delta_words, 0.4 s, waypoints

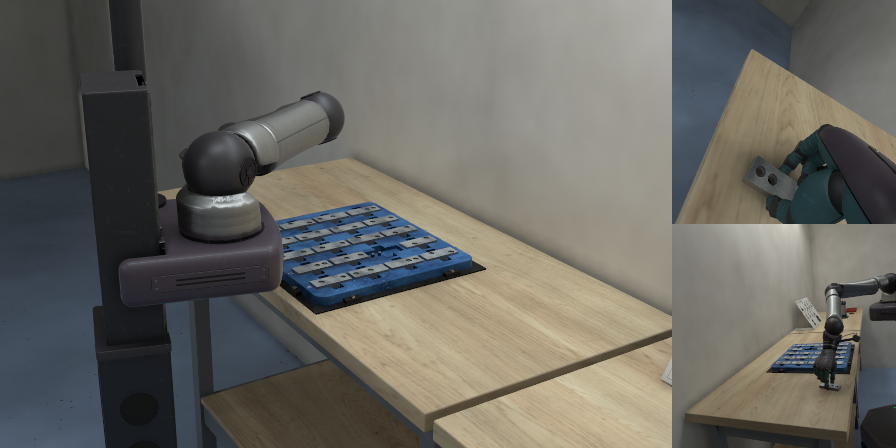R -272 798 2123, 0 100 0, -25 0 97, 11, tips 16 29 124, 15 67 126, 7 44 69, -10 40 62, -19 34 62. Base. Camera 810, 0 37 93, 100 0 0

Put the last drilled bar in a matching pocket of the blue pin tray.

R right 26 up 38 near 19 ccw 1 close 11t505542478i509454474m500500500r500500500l501500501 B500500500
